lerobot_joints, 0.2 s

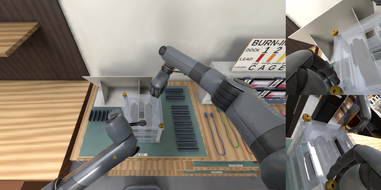R joints 64 24 -56 46 102 -91 -104, 599 -96 228, 0 1 -100, -66 75 1, 18, tips 17 28 124, 25 62 125, 6 63 125, -14 59 121. L joints -1 26 -52 125 -21 -94 74, 410 99 229, 0 0 -100, -93 -36 0, 20, tips 16 -25 123, 25 -62 125, 6 -61 125, -14 -60 121. Torso joints 928. Base. Head -1 52. Camera 126 -1 816, 62 -1 -78, -1 -100 0
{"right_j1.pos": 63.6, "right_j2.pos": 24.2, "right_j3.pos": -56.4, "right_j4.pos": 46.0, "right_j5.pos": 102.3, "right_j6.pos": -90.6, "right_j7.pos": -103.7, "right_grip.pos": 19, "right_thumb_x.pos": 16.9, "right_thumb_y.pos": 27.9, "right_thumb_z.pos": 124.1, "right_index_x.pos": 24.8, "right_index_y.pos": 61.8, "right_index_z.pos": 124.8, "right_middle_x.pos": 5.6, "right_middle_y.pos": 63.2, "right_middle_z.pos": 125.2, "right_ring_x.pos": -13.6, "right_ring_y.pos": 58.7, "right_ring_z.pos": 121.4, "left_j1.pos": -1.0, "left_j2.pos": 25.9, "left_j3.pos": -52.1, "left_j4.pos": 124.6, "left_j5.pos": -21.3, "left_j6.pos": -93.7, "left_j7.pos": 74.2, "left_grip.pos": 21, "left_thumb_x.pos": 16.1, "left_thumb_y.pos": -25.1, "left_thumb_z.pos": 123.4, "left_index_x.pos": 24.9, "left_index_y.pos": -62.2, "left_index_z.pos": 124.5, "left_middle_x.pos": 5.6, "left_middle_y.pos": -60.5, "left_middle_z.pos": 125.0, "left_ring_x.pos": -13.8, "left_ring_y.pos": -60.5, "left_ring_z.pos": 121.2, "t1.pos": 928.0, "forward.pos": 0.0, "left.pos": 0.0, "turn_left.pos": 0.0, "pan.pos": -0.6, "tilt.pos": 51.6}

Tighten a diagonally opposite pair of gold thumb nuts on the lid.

{"right_j1.pos": 63.4, "right_j2.pos": 24.5, "right_j3.pos": -56.4, "right_j4.pos": 46.8, "right_j5.pos": 102.4, "right_j6.pos": -90.5, "right_j7.pos": -103.2, "right_grip.pos": 2, "right_thumb_x.pos": 17.9, "right_thumb_y.pos": 42.9, "right_thumb_z.pos": 120.1, "right_index_x.pos": 24.8, "right_index_y.pos": 55.8, "right_index_z.pos": 122.8, "right_middle_x.pos": 5.6, "right_middle_y.pos": 59.2, "right_middle_z.pos": 123.2, "right_ring_x.pos": -13.1, "right_ring_y.pos": 57.9, "right_ring_z.pos": 121.3, "left_j1.pos": -1.2, "left_j2.pos": 26.1, "left_j3.pos": -52.2, "left_j4.pos": 124.9, "left_j5.pos": -21.3, "left_j6.pos": -93.5, "left_j7.pos": 73.9, "left_grip.pos": 17, "left_thumb_x.pos": 17.0, "left_thumb_y.pos": -26.1, "left_thumb_z.pos": 122.9, "left_index_x.pos": 24.9, "left_index_y.pos": -57.2, "left_index_z.pos": 124.5, "left_middle_x.pos": 5.6, "left_middle_y.pos": -60.3, "left_middle_z.pos": 124.0, "left_ring_x.pos": -13.8, "left_ring_y.pos": -54.5, "left_ring_z.pos": 121.2, "t1.pos": 928.0, "forward.pos": 0.1, "left.pos": 0.0, "turn_left.pos": 0.0, "pan.pos": -0.6, "tilt.pos": 51.6}
